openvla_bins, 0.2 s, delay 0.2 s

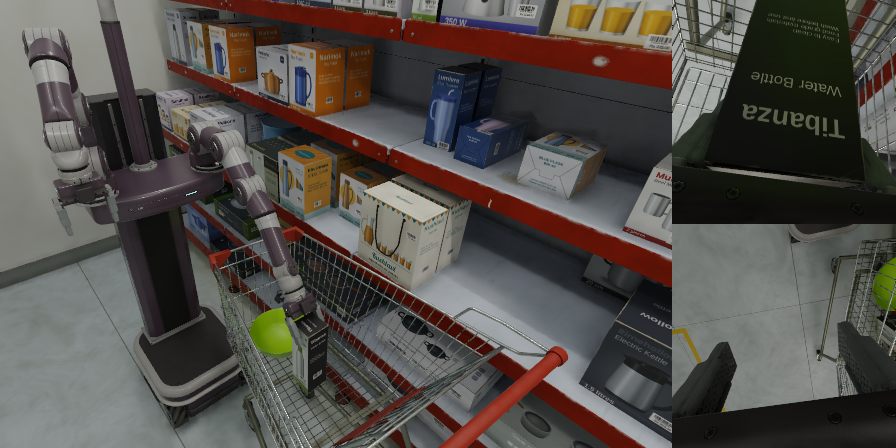R -612 -4 1003, -4 85 53, 74 -33 59, 94. L -81 351 1278, 35 93 9, 74 -33 59, 87. Camera 1696, 4 -85 -53

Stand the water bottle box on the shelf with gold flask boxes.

128 128 128 128 128 128 255 128 111 118 128 128 128 209
